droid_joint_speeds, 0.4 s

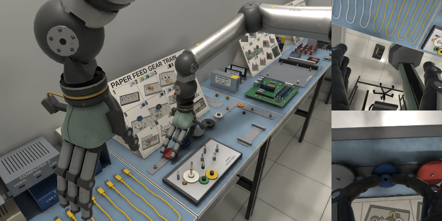R joints 90 22 -111 88 -66 1 77, 546 -99 817, 1 4 -100, 19 98 4, 16, tips 0 -19 129, 23 102 130, 0 14 131, -23 102 129. L joints -18 145 18 113 -56 42 -125, 474 341 1121, 0 0 -100, 0 -100 0, 126, tips 0 76 145, 23 -74 147, 0 -74 147, -23 -74 147. Torso joints 725. Base. Camera 233 533 1426, 44 -71 -55, -87 -49 -5

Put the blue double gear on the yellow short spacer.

[0.00, 0.00, 0.00, 0.00, 0.00, 0.00, 0.00, 1.00, 0.000, -0.001, -0.004, 0.000, -0.012, 0.010, 0.000, -0.007, -0.006, 0.000, -0.014, 0.011, 0.00, 0.00, 0.00, 0.00, 0.00, 0.00, 0.00, 0.00, 0.000, 0.000, 0.000, 0.000, 0.000, 0.000, 0.000, 0.000, 0.000, 0.000, 0.000, 0.000, 0.000, 0.000, 0.000, 0.000]
